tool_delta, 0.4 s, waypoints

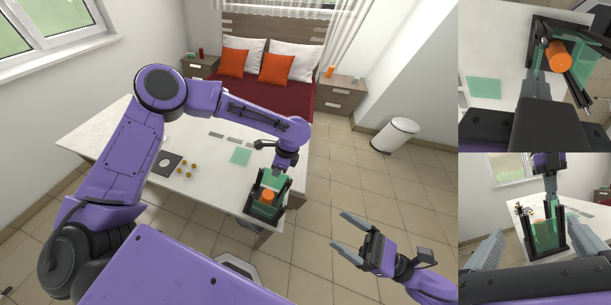R 330 499 115, -77 -4 63, 63 0 77, 94. L 177 503 314, 0 100 -1, -42 -1 -91, 3. Base. Camera 688, 0 77 63, 100 0 0

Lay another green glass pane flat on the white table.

R500500500 L494497374503500500501 B500500500
